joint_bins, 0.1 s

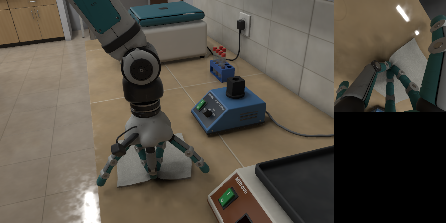R joints 54 51 100 -2 29 -88, 371 -430 19, -1 -1 -100, 81 59 -1, 4, tips 0 -11 148, 111 -36 130, 6 7 147, -6 8 147, -111 -36 130. Torso joints 748. Camera -48 -742 459, 74 46 -49, 50 -86 -6

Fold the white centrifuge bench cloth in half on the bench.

123 125 130 113 130 146 0 128 128 128 128 128 128 128 128 128 128 128 128 128 128 128 128
